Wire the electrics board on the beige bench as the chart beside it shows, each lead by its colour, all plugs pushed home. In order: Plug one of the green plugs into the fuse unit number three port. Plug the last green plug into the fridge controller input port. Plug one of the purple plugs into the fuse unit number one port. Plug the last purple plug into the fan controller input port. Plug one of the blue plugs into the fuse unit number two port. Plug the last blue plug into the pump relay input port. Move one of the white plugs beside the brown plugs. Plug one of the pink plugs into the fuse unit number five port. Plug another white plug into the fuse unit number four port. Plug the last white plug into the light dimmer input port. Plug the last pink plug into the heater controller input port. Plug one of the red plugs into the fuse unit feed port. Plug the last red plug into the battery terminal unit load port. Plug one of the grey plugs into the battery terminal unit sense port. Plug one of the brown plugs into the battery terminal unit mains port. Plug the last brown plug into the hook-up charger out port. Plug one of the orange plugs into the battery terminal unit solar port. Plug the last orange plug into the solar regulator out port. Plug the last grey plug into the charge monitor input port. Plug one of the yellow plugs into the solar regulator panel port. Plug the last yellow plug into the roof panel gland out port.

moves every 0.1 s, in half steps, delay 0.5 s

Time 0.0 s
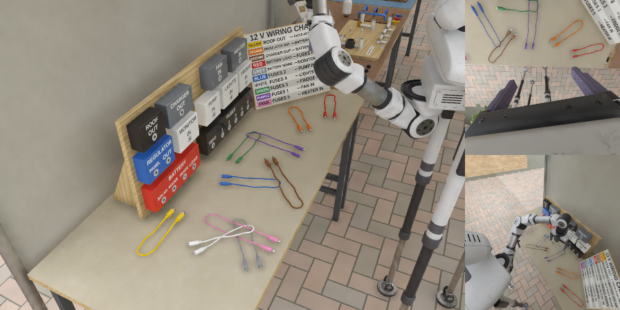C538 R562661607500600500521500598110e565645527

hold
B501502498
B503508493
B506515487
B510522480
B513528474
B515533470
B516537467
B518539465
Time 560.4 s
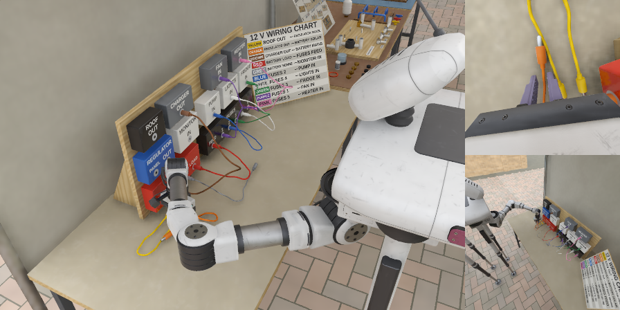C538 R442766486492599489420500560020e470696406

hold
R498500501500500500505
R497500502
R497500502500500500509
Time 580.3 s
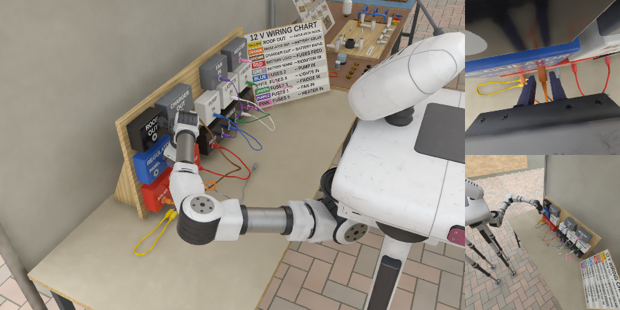C538 R440720517469588537545479587028e473673407

R564456475496514508500e504512479
R570468487493522508500
R577476500493528508500
R580480507493530508500
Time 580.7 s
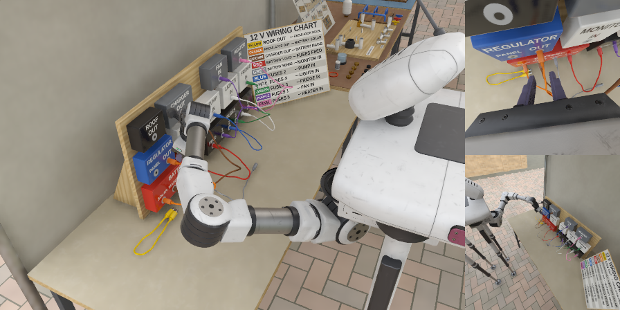C538 R450708509467587537548482586028e478666398

R580482507493530508500
R578482507493532508500
R574484509496532508500
R571490514498532507500
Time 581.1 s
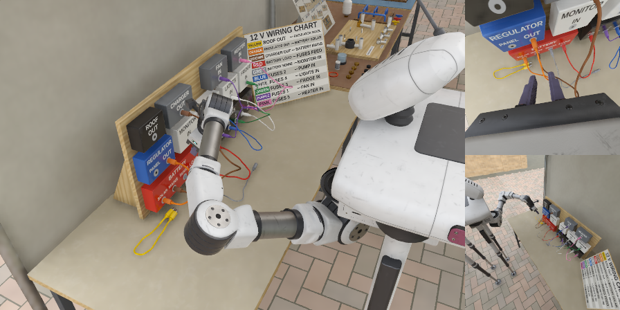C538 R464698503465586538558488581024e481665393

R561502534497532502500
R549516556497532500500
R543524570499532498500
R544526575499532498500
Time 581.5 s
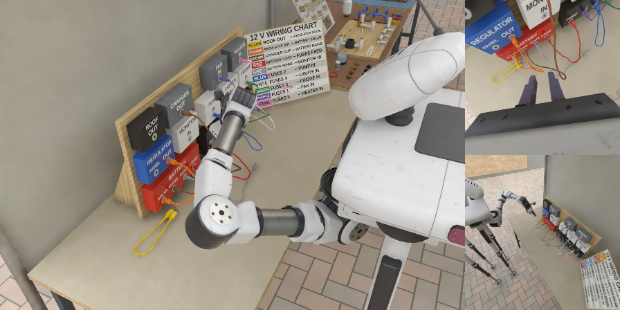C538 R483693505469585542577497563024e482661394

R544524575497532500500
R543524570497532500500
R534520559499526498500
R525514544500518500500
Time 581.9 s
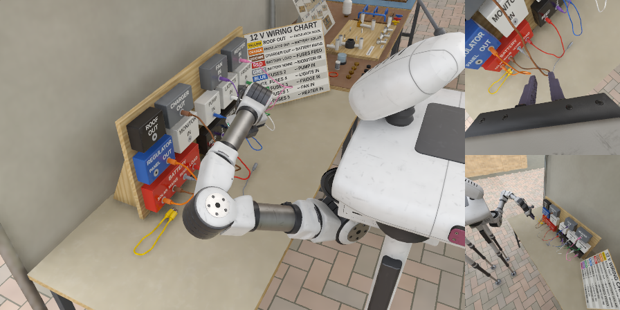C538 R494694512476586546589500546024e479662401

R514508522500510500500
R505502506
hold
hold
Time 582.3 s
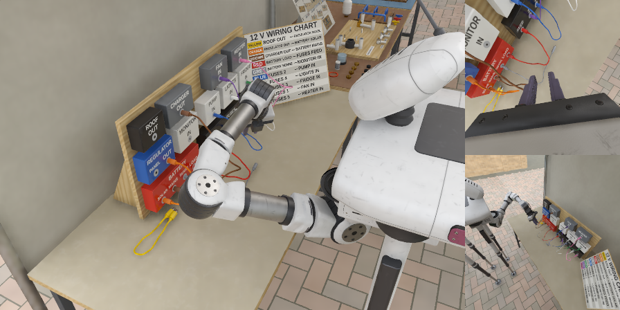C538 R504699527488587548597500523024e474664418

R500502503
R502510509499504498500
R508526521498508497500e499502518
R513544538496510495500e502494533
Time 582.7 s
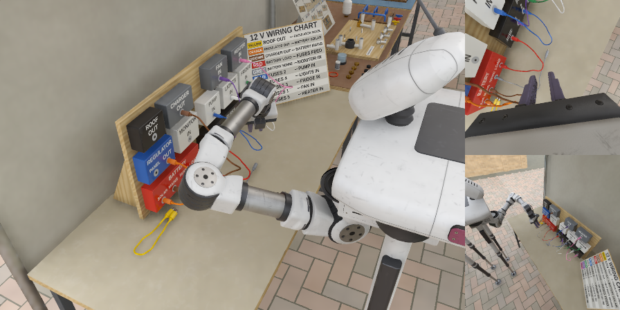C538 R507701533493587549599500515024e473665424

R518562551495512494500e503492548
R520580560494516492500e504494559
R517594562494518495500e509494568
R512602563495518496500e512492573
R506606561496516498500e516492575
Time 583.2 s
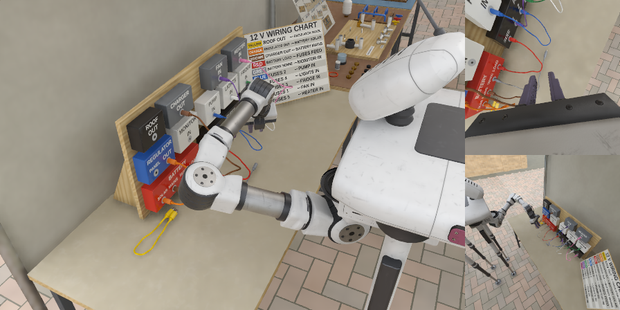C538 R508704535495587548599499512024e473666426

R496604555497514502500e521492572
R489596548499514506500e522492566
R482584539502512509500e523490558
R478568531502510509500e522490549
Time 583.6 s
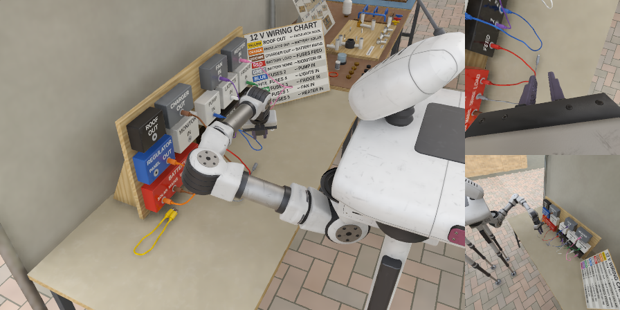C538 R513724549506590543600494499024e475664443

R478552524503508508500e519492538
R482534516503506508500e514492525
R489518508
hold
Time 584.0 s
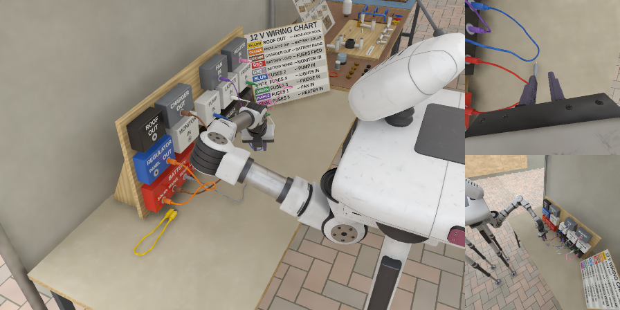C538 R512743560509591541599495490024e479663454

hold
hold
R500504500500502500500
R500508500
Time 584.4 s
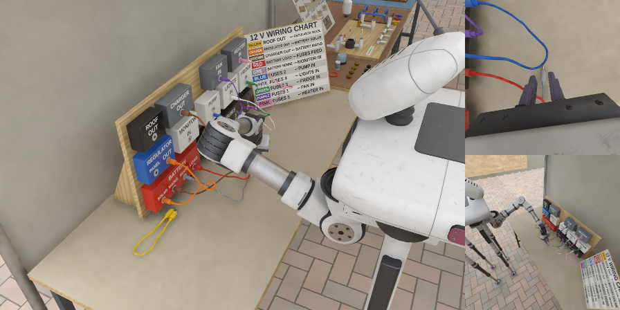C538 R508755565506591542599501483024e483662463

R500510500500504500500e489520496
R500510500
R500512500502504499500e487528492
R501510502503504500500e487530492
R500510500502504499500
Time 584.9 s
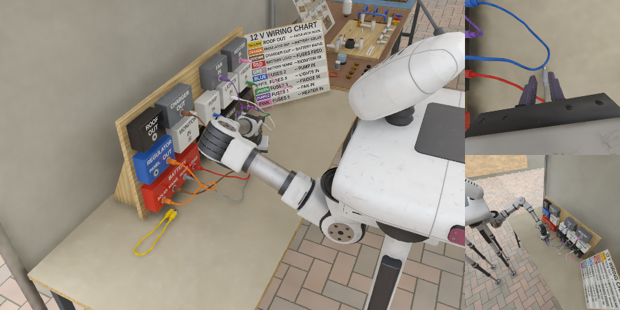C538 R508756566506591542598502482024e483662463

R500510500500504500500e489526496
R501512502500504500500
R501512502500504500500
R500512500500504500500
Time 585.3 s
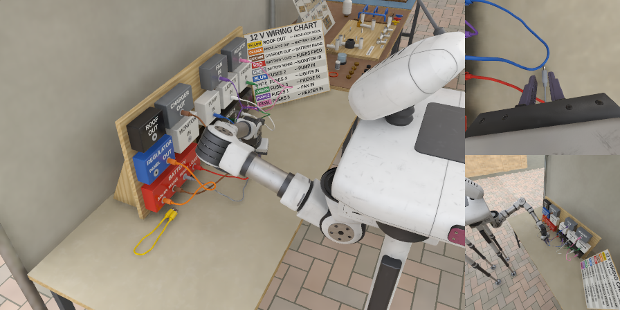C538 R508758566507591542598502480024e480667462

R500512500503504500500
R500512500503504500500
R500512500
R500512500
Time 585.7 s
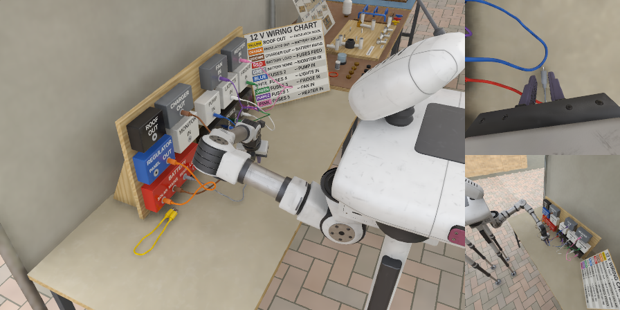C538 R508761566509590542597502476024e478673462

R502512499
R502510499
R500510500
R500508500
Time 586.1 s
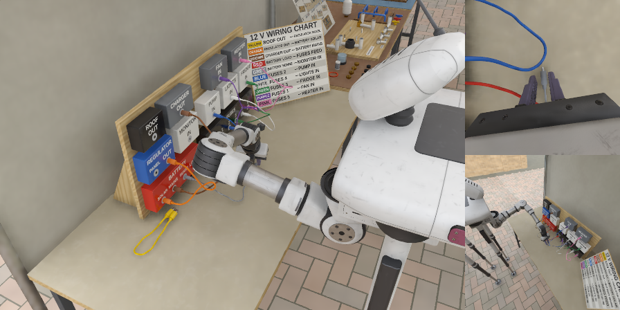C538 R508763566510590543597502474024e478674461

R500506500
hold
R500502500
R500502500
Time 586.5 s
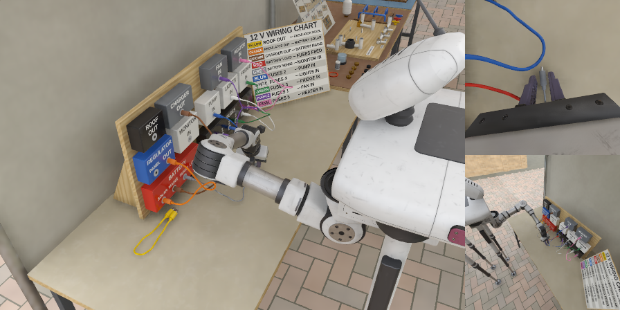C538 R508765566510590543596502474024e477676462

R500504500
hold
R498502501
R498502501
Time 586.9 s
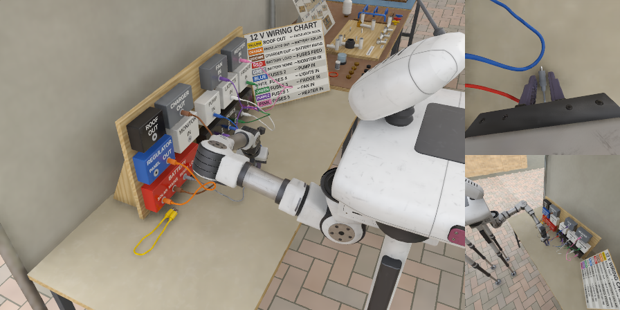C538 R508767566510590543596502474024e477676462

R500502500
R500502500
R500504500
hold
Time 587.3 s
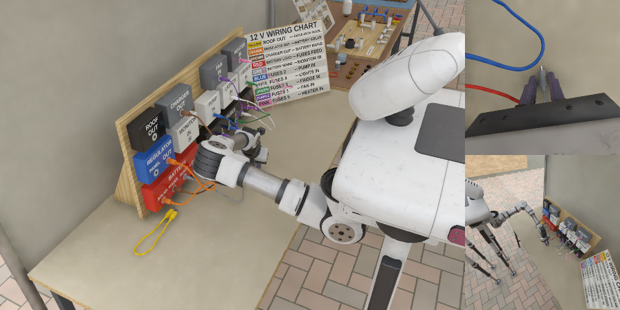C538 R508767566510590543596502474024e477677462

R500500500
hold
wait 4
R500500500500500500476
hold
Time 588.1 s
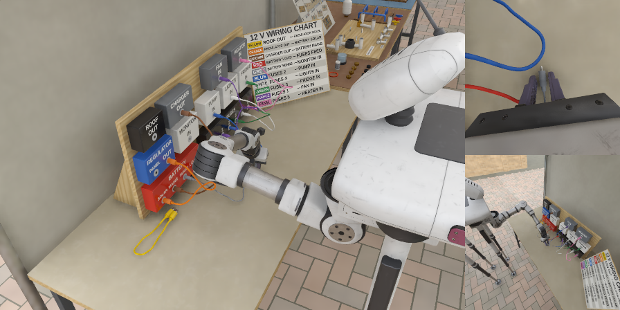C538 R508768566510590543596502474024e477677462

hold
hold
hold
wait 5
R509496496500498500500
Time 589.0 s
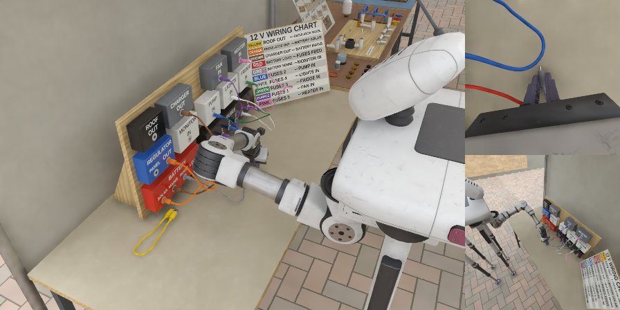C538 R508768566510590543596502474012e477677462

R520492490499494498500
R531484484499490498500
R537478480500486500500
R542476476499484498500e506474495
R541474474499482498500e499492488
R538474474499482498500
R535472474500480500500e498492491
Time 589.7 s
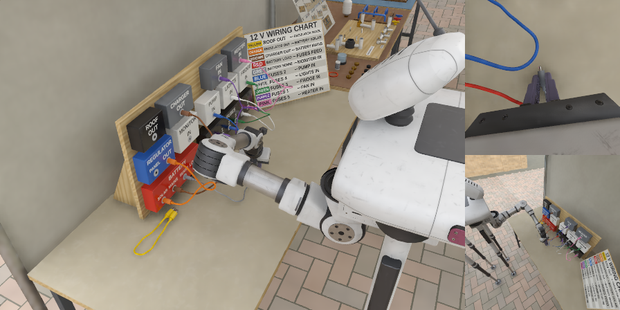C538 R511766564509590543597501478012e478674462

R524466475501476502500e494500489
R508464477501472504500e493504488
R497460480499472506500e496504491
R494458479498472507500e496506495
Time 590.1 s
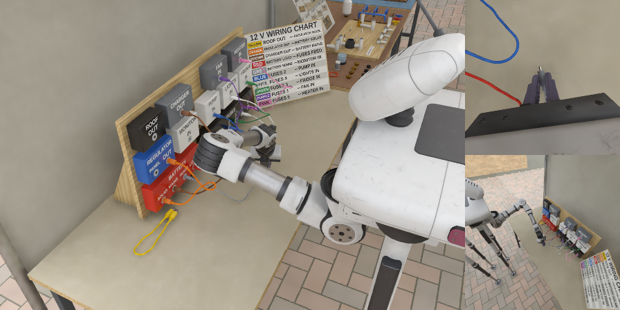C538 R519761559504590544599501489012e479670461

R492458479496470508500e499502498
R492458479499470508500e505490504
R493458480499470508500e505490506
R494458482496472508500e504496509
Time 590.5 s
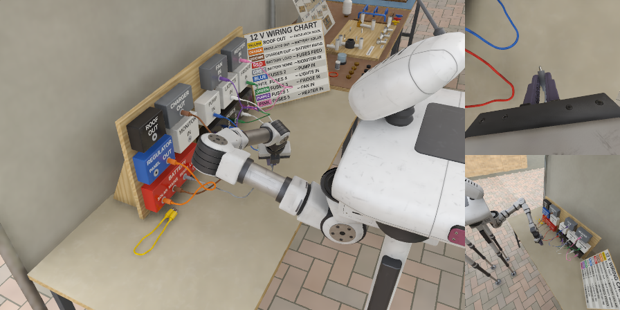C538 R523754554494590544600503508012e478669459

R491462482494472509500e508492511
R484462482494472509500e508494514
R474466485494472512500e505500516
R463474488491474514500
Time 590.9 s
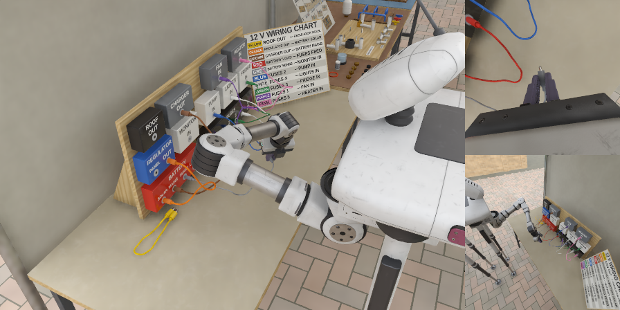C538 R521744549480589540595508529012e478669458

R459480488489476516500
R459478488489476516500
R458476487488476514500
R456474485486476515500
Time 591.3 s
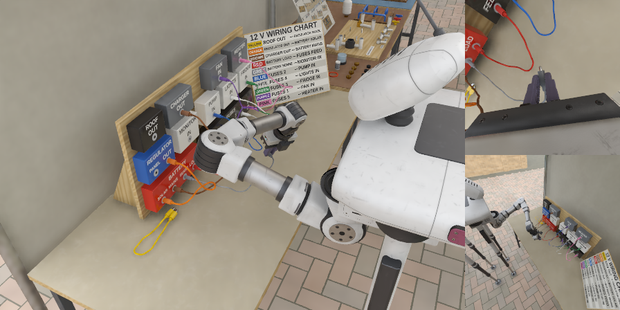C538 R518735545466589531586516548012e479668460

R458476484485476514500
R459476486487476512500
R459476488487476512500
R454478489486476511500
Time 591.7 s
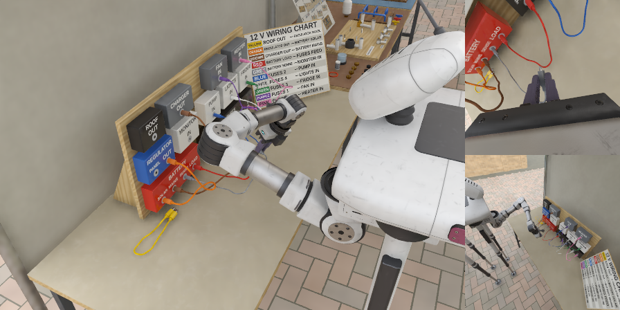C538 R509731543452586517574529561012e482664463

R452480493487480510500
R449486498490484507500
R448492504495490504500
R448498507498494501500
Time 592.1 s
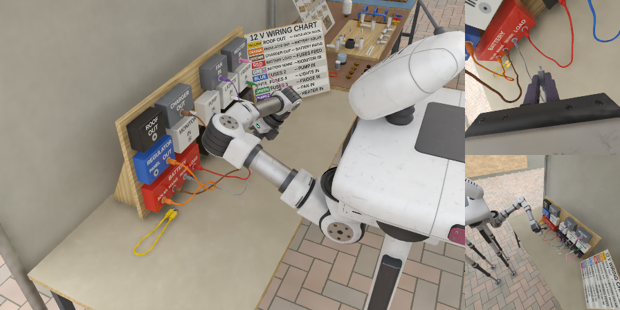C538 R500725540443582499558542570012e485659466

R447502510498494501500
R447502510
R448502511500496500500
R447502510503496500500e492516496
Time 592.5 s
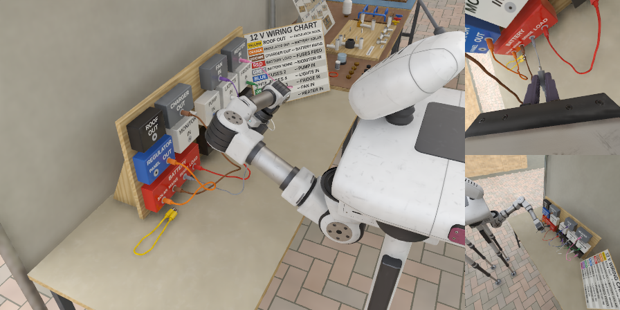C538 R488722539439577483545551573012e487658468

R447500510501496502500
R450498510500496500500
R460498510500496500500
R469502506
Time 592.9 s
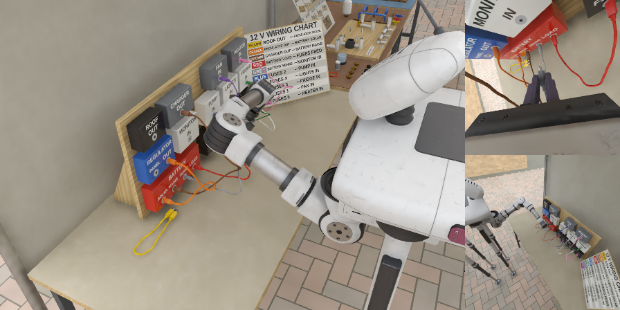C538 R478722541439577480542552574012e486659468

R482502503
hold
hold
hold
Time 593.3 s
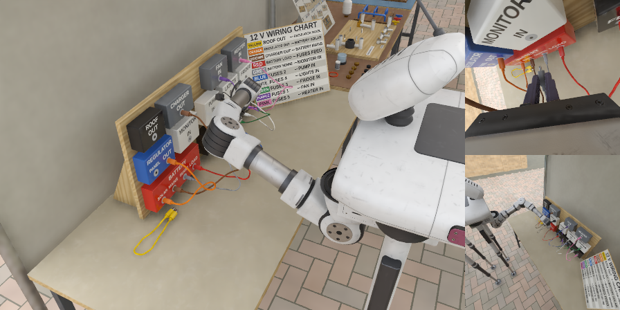C538 R467722543440577478539552576012e485662468

R497500502
R492500503
R491500504
R489500506
R488500504
